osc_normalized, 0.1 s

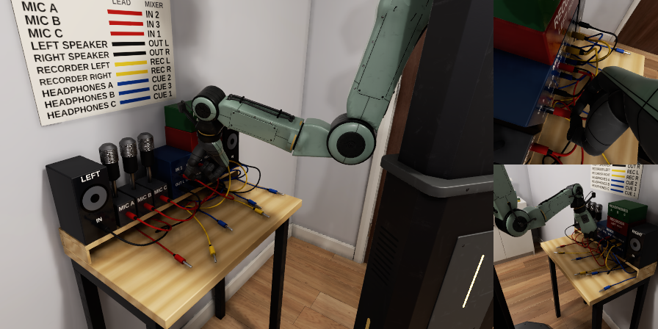R 382 387 128, 2 54 -84, 49 -74 -46, 0, tips 21 45 130, 25 64 132, 8 54 75, -13 51 68. Base. Camera -464 469 539, 88 -25 -39, -27 -96 2

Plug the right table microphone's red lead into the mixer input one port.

[0.011, 0.011, -0.002, -0.001, -0.021, -0.006, 1.00, 0.000, 0.000, 0.000, 0.000, 0.000, 0.000, 0.000, 0.000, 0.000, 0.000, 0.000, 0.000, 0.000, 0.000, 0.000]
